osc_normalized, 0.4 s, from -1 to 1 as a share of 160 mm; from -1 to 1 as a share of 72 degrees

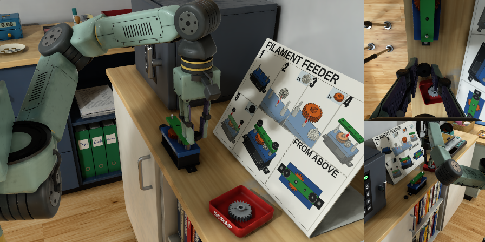R 582 62 993, 0 0 -100, 100 6 0, 24. Base. Camera 340 -564 1405, 27 82 -50, 95 -32 0

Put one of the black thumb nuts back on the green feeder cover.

[0.001, 0.241, 0.003, 0.000, 0.000, 0.000, 0.74, 0.000, 0.000, 0.000]
